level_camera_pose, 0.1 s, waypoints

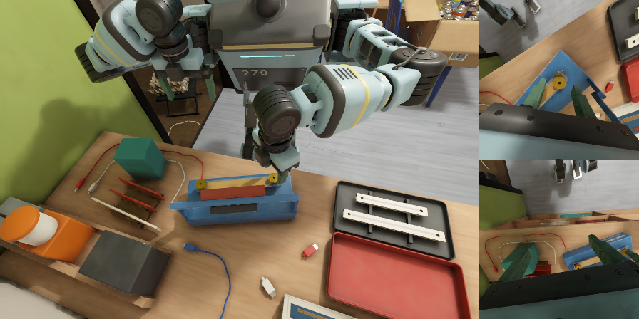R -177 389 484, 0 100 0, 99 0 -15, 110. L 34 496 293, 1 100 0, 51 0 -86, 50. Camera 624, -9 82 56, 99 11 0
R456597371500600500599500485110 L508624323501600500551500414050

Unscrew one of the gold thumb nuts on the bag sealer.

L508625323500600500551500414050
